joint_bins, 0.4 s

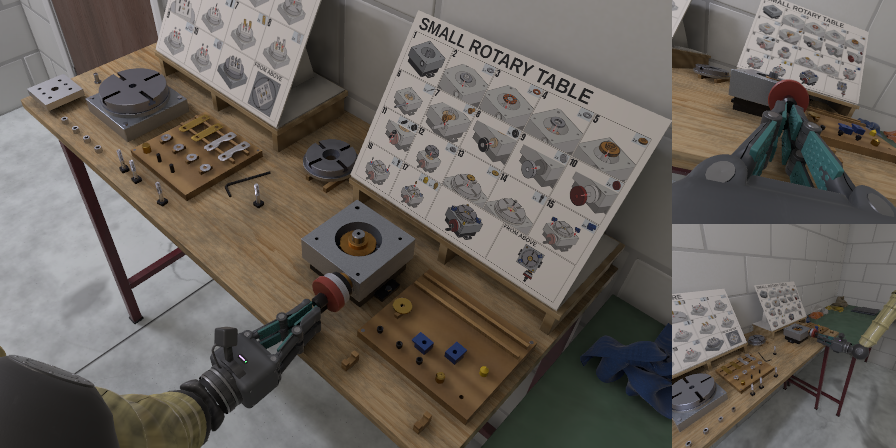R joints 151 71 -33 127 -60 74 153, 559 -566 900, 100 -7 0, -7 -100 0, 7. Torso joints 655. Base. Camera 180 -946 1650, 53 45 -71, 65 -76 0

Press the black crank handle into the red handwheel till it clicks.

128 127 127 128 128 129 129 68 128 128 128 128
